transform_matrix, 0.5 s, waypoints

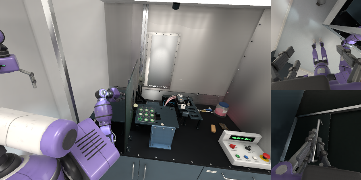R 507 -675 330, 1 -93 -37, -36 -35 86, 9. L 489 -27 584, 0 0 -100, 0 -100 0, 128. Camera -249 -136 891, 67 -57 -48, -63 -78 5
right matrix: 0.933 -0.360 0.014 0.507 -0.123 -0.354 -0.927 -0.675 0.339 0.863 -0.374 0.330; gripper: 0.009
left matrix: 1.000 0.002 -0.001 0.489 0.002 -1.000 0.000 -0.027 -0.001 0.000 -1.000 0.584; gripper: 0.128

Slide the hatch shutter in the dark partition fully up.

right matrix: 0.936 -0.351 0.020 0.507 -0.112 -0.352 -0.929 -0.673 0.333 0.868 -0.369 0.454; gripper: 0.007
left matrix: 1.000 0.002 0.000 0.488 0.002 -1.000 -0.001 -0.025 0.000 0.001 -1.000 0.584
